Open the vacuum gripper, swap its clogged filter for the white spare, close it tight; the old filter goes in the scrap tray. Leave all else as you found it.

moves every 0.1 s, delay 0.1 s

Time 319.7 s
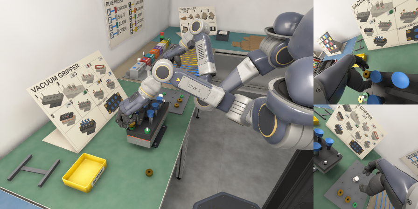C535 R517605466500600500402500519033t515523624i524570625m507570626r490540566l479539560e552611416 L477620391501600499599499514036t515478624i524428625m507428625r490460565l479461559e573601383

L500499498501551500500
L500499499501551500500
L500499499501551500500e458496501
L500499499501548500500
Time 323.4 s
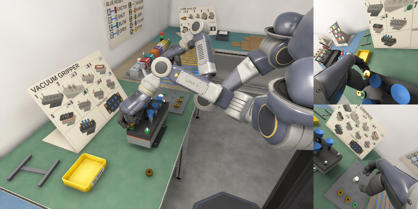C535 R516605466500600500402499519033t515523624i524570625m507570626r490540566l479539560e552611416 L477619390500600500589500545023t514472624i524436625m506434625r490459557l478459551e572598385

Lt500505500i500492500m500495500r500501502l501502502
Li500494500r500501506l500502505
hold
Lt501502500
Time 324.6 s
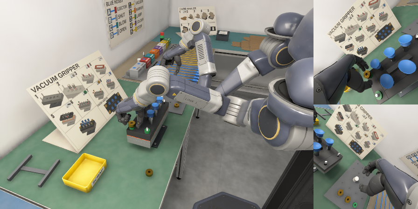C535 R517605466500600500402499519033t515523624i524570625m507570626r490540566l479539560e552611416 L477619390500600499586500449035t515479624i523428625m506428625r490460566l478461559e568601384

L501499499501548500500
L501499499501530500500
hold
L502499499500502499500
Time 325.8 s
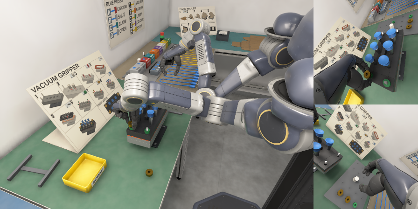C535 R516605466500600500402500519033t515523624i524570625m507570626r490540566l479539560e552611416 L477619390500600500545500411023t515473625i523435626m506435626r490460566l478461559e552600383

Lt499500500i500506500m500500499
Lt500495498i500502499m500504498
Lt501487496i499505498m499507497r500499498l501500498
Lt501484496i499506498m499508497r500500497
L501499499500496500500t501486496i499506498r500500497l501499497e504497502
L501500499500478500500m500508497r500500497
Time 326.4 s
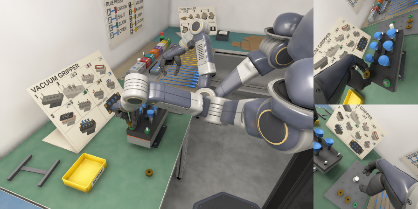C535 R516605466500600500402500519033t515523624i524570625m507570626r490540566l479539560e552611416 L477619390500600500545500411019t515471624i524437625m506436625r490460564l479461558e552600383

L501500499500459500500r500500497l500500498
L501499499500451500500r500500497l500500498e542502502
L501500499500449500500t501485496i499507498m500509497r500500497l500500498
L501500499499448500500t502483495i499509497m500510496r500499497l500499498
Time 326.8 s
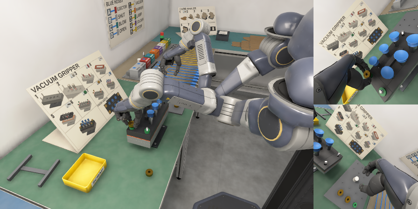C535 R517605466500600500402500520033t515523624i524570625m507570626r490540566l479539560e552611416 L477619390501600500584499445018t515470624i524437625m506436625r490460561l479460555e565600384

L501500499499449500500t502481494m500511496l500499498
L501500500499449501500r500499498l500499498
L501499500499452501500i498509497
L501499499500470500500r500499499l500499499e495490507
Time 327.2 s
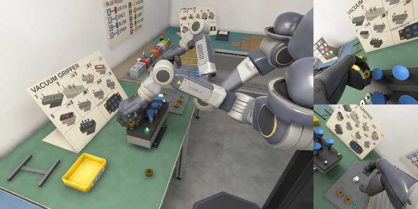C535 R516605466500600500402500519033t515523624i524570625m507570626r490540566l479539560e552611416 L477619390500600500598500520018t515470624i524438625m507436626r490459558l479459552e574598385

L501499499500490500500
hold
Lt503481494r499499499
Lt502486496i498507498m499509497
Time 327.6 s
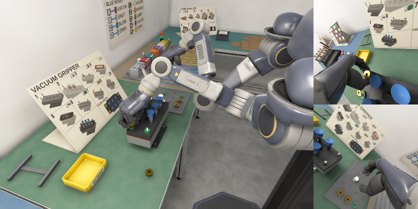C535 R516605466500600500402500519033t515523624i524570625m507570626r490540566l479539560e552611416 L477619390500600500589500545018t515470624i524438625m507436626r490458557l478458551e573596386

Lt501495499i499502499m500503499r500500499
Lt500501500i500499500m500499500r501501501
Lt500502500i500498500m500498500
Lt500503500i500497500m500497500
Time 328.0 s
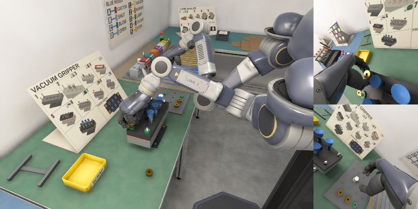C535 R516605466500600500402499519033t515523624i524570625m507570626r490540566l479539560e552611416 L477619390500600500589500545022t515472624i524436625m507434626r491459557l478458551e573596386

Lt500504500i500496500m500496500
Lt500505500i500493500m500493499r500501502l501502502
Lt500504500m500495499r499501506l501503503
L500500499t500503500m500498500l500502505
hold
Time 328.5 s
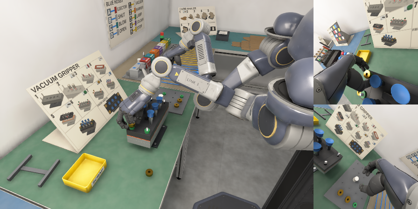C535 R516605466500600500402500519033t515523624i524570625m507570626r490540566l479539560e552611416 L477619390500600500589500545033t515477624i524429625m507428625r491460560l479460553e573596386

L501500499500503500500r500500502l500501503
L501500499500522500500r500500502l500500502
L501500499500541500500r500500502
L501499498500548500500r500500502l500500502
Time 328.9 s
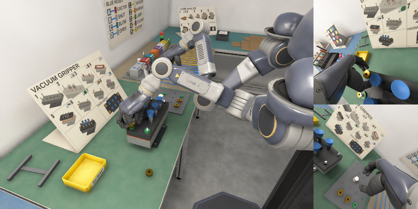C535 R516605466500600500402500519033t515523624i524570625m507570626r490540566l479539560e552611416 L477619391500600500595500532035t515478624i524428625m507428626r490460564l479462557e574597385

L500499498501549500500
L499499498501550500500e475500502
L500499499500551500500
L501500499500551500500
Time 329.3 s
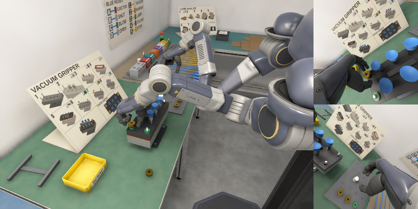C535 R517605466500600500402499519033t515523624i524570625m507570626r490540566l479539560e552611416 L477619390500600499591499459035t515478624i524428625m507428626r490460566l478462559e569599385

L501500499501549500500e455495499
L500499498501532500500
hold
L502499499501502499500
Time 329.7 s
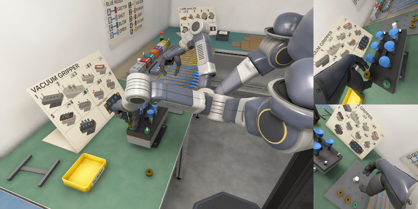C535 R516605466500600500402500519033t515523624i524570625m507570626r490540566l479539560e552611416 L477619390499600499547500412035t515478624i524428625m507428626r490460566l478462559e553598384

hold
hold
Lt500497500i500503500m500504500
Lt500495500i500505500m500506500
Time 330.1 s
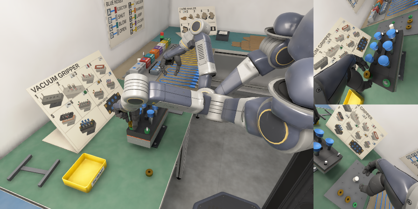C535 R517605466500600500402499519033t515523624i524570625m507570626r490540566l479539560e552611416 L477619390500600500545500411035t515478624i524428625m507428626r490460566l478462559e552598384

Li500505500m500506499
Lt500496500i500505500m500506499
Lt500496500i500505500m500505500
Li500505500m499500500
